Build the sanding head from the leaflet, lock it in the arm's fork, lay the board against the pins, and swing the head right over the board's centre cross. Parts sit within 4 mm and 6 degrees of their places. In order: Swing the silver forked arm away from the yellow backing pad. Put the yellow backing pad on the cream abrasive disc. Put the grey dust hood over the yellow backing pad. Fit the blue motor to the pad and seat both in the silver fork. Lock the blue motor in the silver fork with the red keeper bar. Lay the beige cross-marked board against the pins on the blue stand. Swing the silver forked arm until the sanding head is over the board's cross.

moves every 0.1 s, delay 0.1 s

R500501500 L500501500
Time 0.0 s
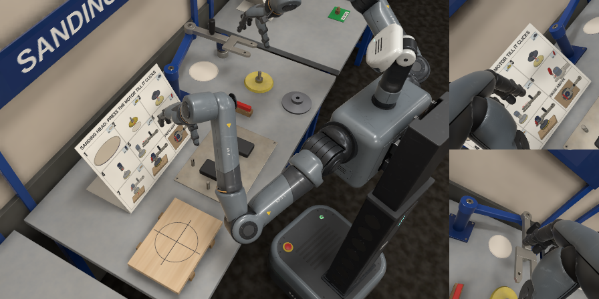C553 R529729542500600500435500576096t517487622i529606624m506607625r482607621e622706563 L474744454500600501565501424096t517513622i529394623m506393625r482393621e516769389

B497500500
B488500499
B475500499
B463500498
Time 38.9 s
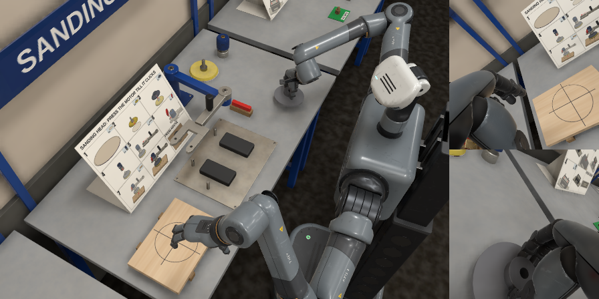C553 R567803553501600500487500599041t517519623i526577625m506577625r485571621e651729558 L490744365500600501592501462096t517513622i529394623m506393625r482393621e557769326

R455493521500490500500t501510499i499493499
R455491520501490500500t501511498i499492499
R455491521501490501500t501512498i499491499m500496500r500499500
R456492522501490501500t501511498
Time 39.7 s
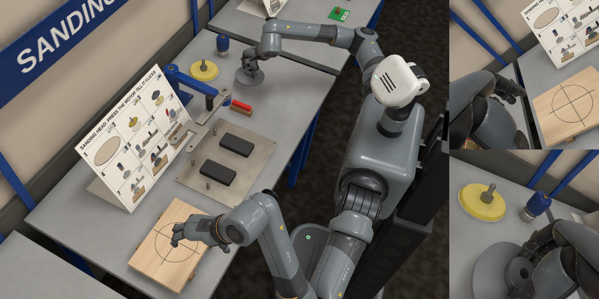C553 R529794573501600499458501591041t517519623i526576625m506576625r485570621e628754562 L490744366499600500592501462096t517513622i529394623m506393625r482393621e557769326

R455491522501490502500t501507499
R455491523501490502500
R456492523501490501500t501509499
R456494523501490501500t501510498i499493499
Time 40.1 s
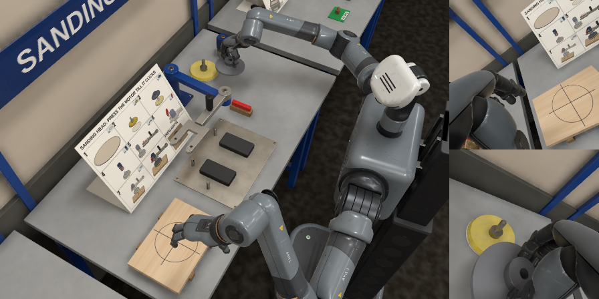C553 R509789582501600499445501584041t517518624i526576625m506576625r485570621e611755560 L490744366499600500592501462096t517513622i529394623m506393625r482393621e557769326

R456501523501491502500t501511498e458499484
R458508522501492502500
R466512518501493501500m500497500
R476512513501495501500i499492499
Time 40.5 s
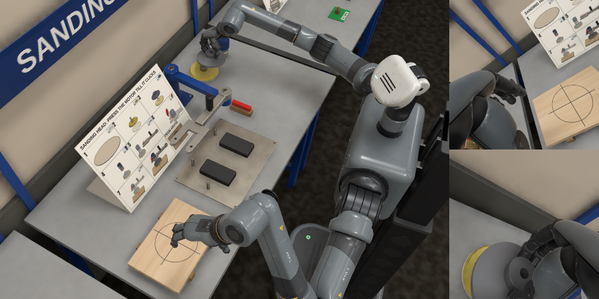C553 R490789592501600499434502575041t517519623i526576625m506576625r485570621e592753553 L490744366499600500592501462096t517513622i529394623m506393625r482393621e557769326

R488509508
Rm500497499
R501502502501500502500
hold
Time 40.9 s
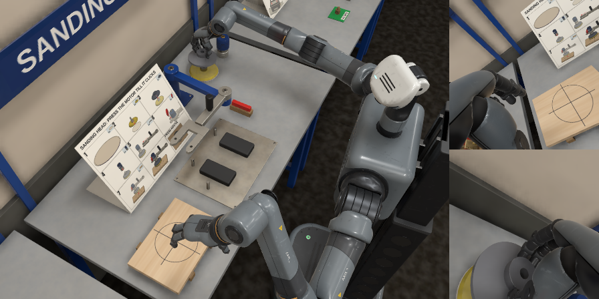C553 R483791595501600499430501572041t517519623i526576625m506576625r485570621e584751548 L490744366500600500592501462096t517513622i529394623m506393625r482393621e557769326

Rt501509499i499493499
hold
hold
Rt501510499
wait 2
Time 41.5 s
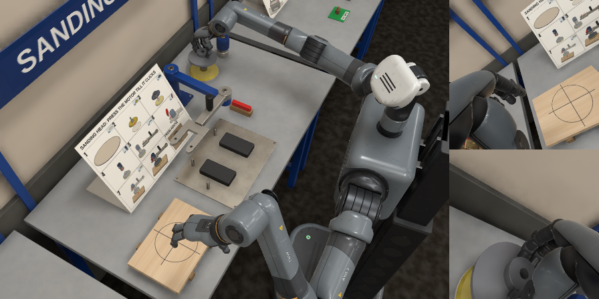C553 R483791595500600500430500571041t517519624i526576625m506576625r485570621e585751549 L490744366500600500592501462096t517513622i529394623m506393625r482393621e557769326

R501506500503500499500
R502510499504500498500t501508499i500494499
R502512499503500498500m500498500
R501514500
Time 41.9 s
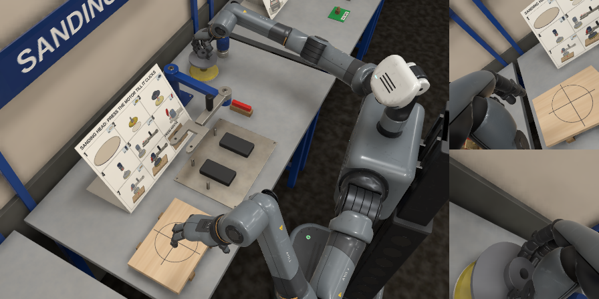C553 R484794595502600504430499571041t517519624i526576625m506576625r485570621e585752549 L490744366500600500592501462096t517513622i529394623m506393625r482393621e557769326

R500517500
R500519500
R500521500t501507499
R500523500
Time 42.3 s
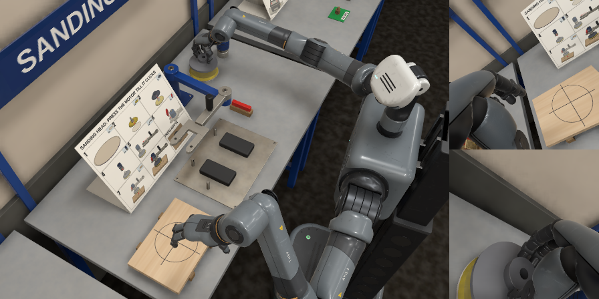C553 R484800595502600504430499571041t517518624i526576625m506576625r485570621e585754548 L490744366500600500592501462096t517513622i529394623m506393625r482393621e557769326

R500520500
R501516501
hold
R500504500
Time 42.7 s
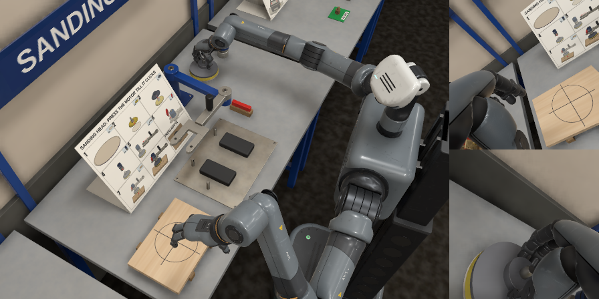C553 R484806596502600504430499571042t517518624i526576625m506576625r485570621e585757548 L490744366500600500592501462096t517513622i529394623m506393625r482393621e557769326

R500504500t501509498m500498499
hold
Rt501507499i500495499
Rt500502500i500498500m500499500
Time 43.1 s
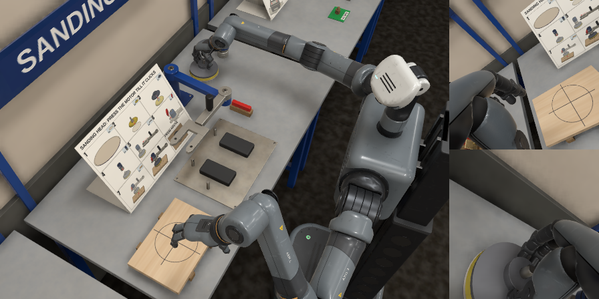C553 R484807595502600504430499571042t517518623i526577625m506576624r485570621e585757547 L490744366500600500592501462096t517513622i529394623m506393625r482393621e557769326

R500502500t500499500i500501500m500500501
Rt500499500i500501500m500502500r500502500
R500499500t500498500i500502500m500502500r500503500
R500488500t500498500i500502500m500503500r500504500
R502475501t500497500i500503500m500503500
R508466506500503500500t500492500i501508500m500508500r499512500
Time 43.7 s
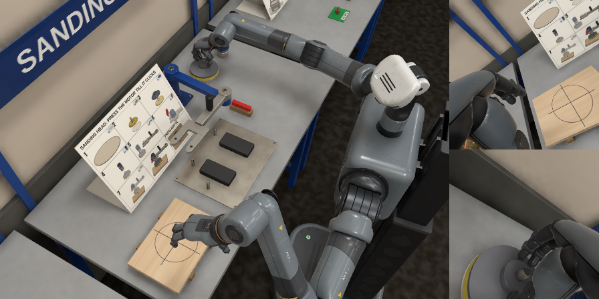C553 R484802596502600504430498571047t517515623i526579625m506579625r485573621e585756548 L490744366500600500592501462096t517513622i529394623m506393625r482393621e557769326

R515464513499506501500t500487500i501513500m500512500r499514500
R525469522499510501500t500485500i501515500m500514500r499516500e516491512
R533477528498512500500i501509500m500510500r499513500e519494512
R536483531498513500500
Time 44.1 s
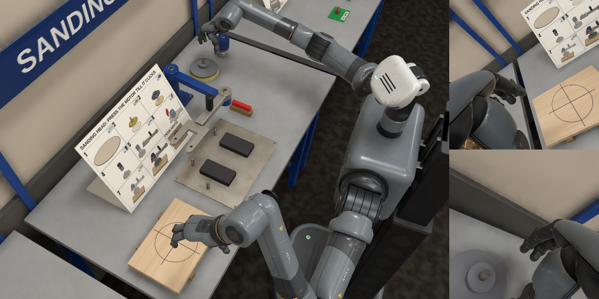C553 R492787602501600503438498579075t517501624i528594625m506592625r484589621e590751552 L490744366500600500592501462096t517513622i529394623m506393625r482393621e557769326

R536486530498514501500
R529497524498511501500
R520507517499507500500
R510509509500504500500
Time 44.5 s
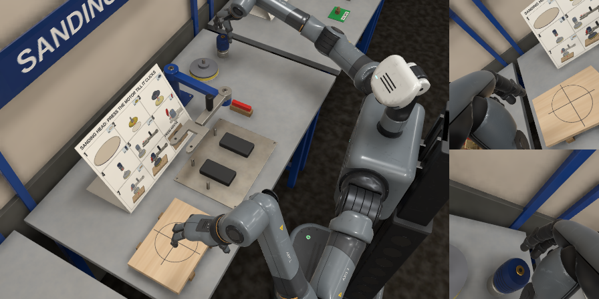C553 R506782614500600500453500588081t517498623i528595625m506595625r483595621e598748557 L490744366499600500592501462096t517513622i529394623m506393625r482393621e557769326

hold
hold
hold
hold
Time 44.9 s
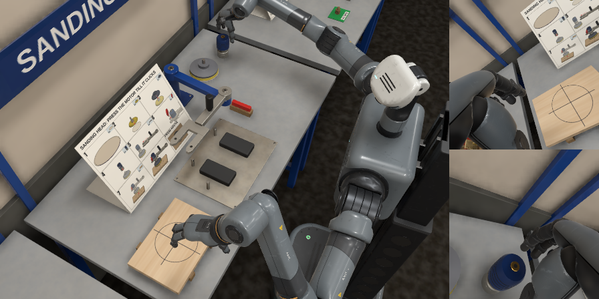C553 R508783615500600500455500589081t517498623i528595625m506595625r483595621e600749557 L490744366500600500592501462096t517513622i529394623m506393625r482393621e557769326

hold
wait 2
R500503499
hold
hold
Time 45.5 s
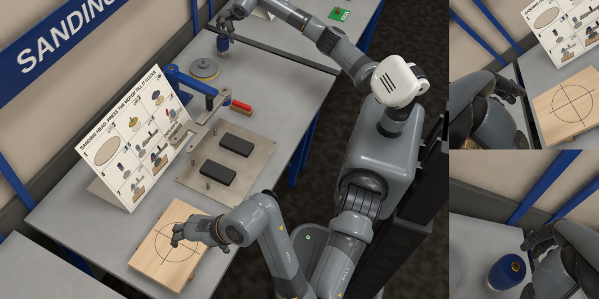C553 R508783615500600500455500589081t517498623i528595625m506595625r483595621e600749557 L490744366500600500592501462096t517513622i529394623m506393625r482393621e557769326

hold
R496509508
R492516514t500504500i500498500m500497500r500498500
R491523513t500505501m500499500r500496500
R492526511500500500500t500514501i500493501m500496500r501494500
